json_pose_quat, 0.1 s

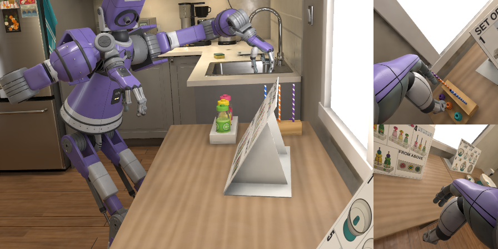R 405 -289 227, -1 0 -100, 97 -24 -1, 67, tips 15 6 125, 24 88 126, 7 88 125, -10 40 66. L 573 293 262, -1 0 -100, -99 -16 1, 25, tips 15 -19 124, 15 -75 126, 6 -43 74, -10 -40 66. Base. Camera 1312 -1230 548, -57 77 -28, 81 58 -6
{"right": {"position": [0.405, -0.289, 0.227], "rotation": [0.003, -0.786, -0.618, 0.002], "gripper": 0.067, "thumb": [0.015, 0.006, 0.125], "index": [0.024, 0.088, 0.126], "middle": [0.007, 0.088, 0.125], "ring": [-0.010, 0.040, 0.066]}, "left": {"position": [0.573, 0.293, 0.262], "rotation": [0.003, 0.763, -0.647, -0.001], "gripper": 0.025, "thumb": [0.015, -0.019, 0.124], "index": [0.015, -0.075, 0.126], "middle": [0.006, -0.043, 0.074], "ring": [-0.010, -0.040, 0.066]}, "base": [0.000, 0.000, 0.000]}

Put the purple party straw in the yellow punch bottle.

{"left": {"position": [0.597, 0.303, 0.263], "rotation": [0.001, 0.763, -0.646, 0.000], "gripper": 0.018, "thumb": [0.015, -0.024, 0.125], "index": [0.015, -0.070, 0.126], "ring": [-0.009, -0.040, 0.066]}}
